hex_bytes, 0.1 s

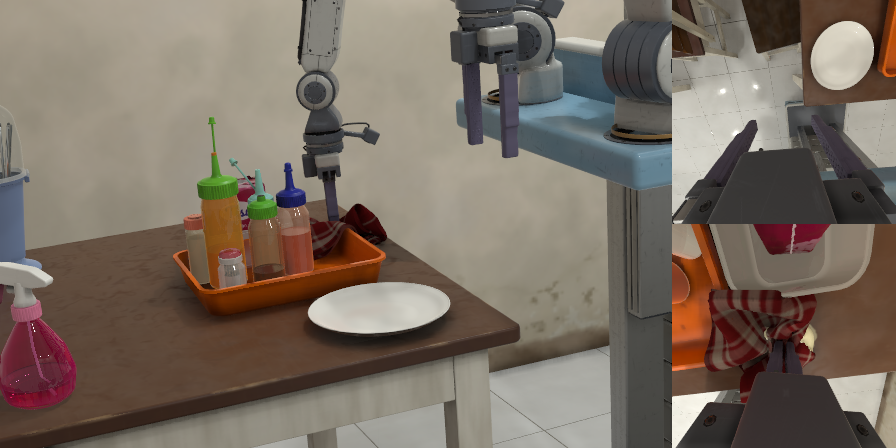R -48 540 1862, 3 100 -1, -8 1 100, 4. L 163 289 1318, 0 100 0, -33 0 94, 80. Camera 1316, -2 28 96, 100 8 0

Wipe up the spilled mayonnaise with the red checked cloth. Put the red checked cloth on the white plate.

805812802800800800FFF800800800800800800000
